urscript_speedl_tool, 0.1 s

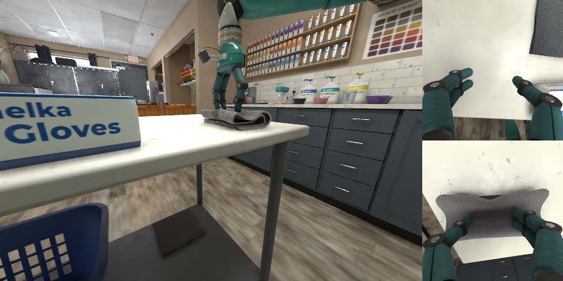R 49 3 406, 0 100 1, -43 -1 90, 70, tips 0 -44 146, 12 43 147, -12 43 147. L -471 -66 80, -17 95 24, 82 0 57, 70, tips 0 44 146, 12 -42 147, -12 -43 147. Head -34 14. Camera 906, 0 25 97, 100 0 0

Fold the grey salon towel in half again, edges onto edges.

speedl(in_tool([0.000, 0.000, 0.019, 0.00, 0.00, 0.00]), a=5) # right
rq_move(113) # right
set_thumb([0.000, 0.000, 0.000]) # right
set_index([0.000, 0.000, 0.000]) # right
set_middle([0.000, 0.000, 0.000]) # right
speedl(in_tool([0.000, 0.000, 0.000, 0.00, 0.00, 0.00]), a=5) # left
rq_move(114) # left
set_thumb([0.000, 0.000, 0.000]) # left
set_index([0.000, 0.000, 0.000]) # left
set_middle([0.000, 0.000, 0.000]) # left
set_head([0.00, 0.00])
